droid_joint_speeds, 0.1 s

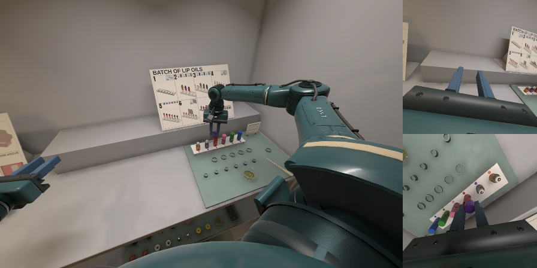R joints 97 64 -107 81 95 -80 -120, 492 -438 121, 0 0 -100, 70 71 0, 21. L joints -61 136 33 118 -36 -43 -36, 562 141 244, 86 -50 -14, -50 -86 0, 32. Torso joints 415. Base. Head -37 38. Camera 98 -53 536, 63 -48 -61, -61 -79 0

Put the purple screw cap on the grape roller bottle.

[-0.01, -0.23, -0.01, 0.01, 0.00, -0.03, -1.72, 0.89, 0.03, 0.00, 0.00, 0.01, 0.02, 0.02, 0.00, 0.71, -0.009, 0.000, 0.000, 0.00, 0.00, 0.00]
